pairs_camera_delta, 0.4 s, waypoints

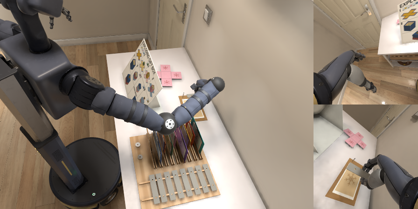R 234 -57 1175, -8 60 80, -13 -80 59, 22, tips 15 28 124, 23 64 125, 6 65 125, -10 43 56, -22 42 51. L -541 -460 1175, -6 63 78, -66 56 -50, 96, tips 15 12 123, 21 -106 124, 4 -106 125, -13 -107 122, -28 -104 102. Base. Camera 1002, 6 -63 -78

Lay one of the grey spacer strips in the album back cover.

R: position x=-20 y=-31 z=+101 rotation rx=+1.1 ry=+0.5 rz=-0.4 grip=-15 thumb thumb_x=+1 thumb_y=+8 thumb_z=-2 index index_x=-1 index_y=-5 index_z=-1 middle middle_x=+0 middle_y=-3 middle_z=-1 ring ring_x=+0 ring_y=+0 ring_z=+0 little little_x=+1 little_y=-1 little_z=+1 | L: position x=+0 y=+0 z=+0 | base forward=+0 left=+0 turn_left=+0.0
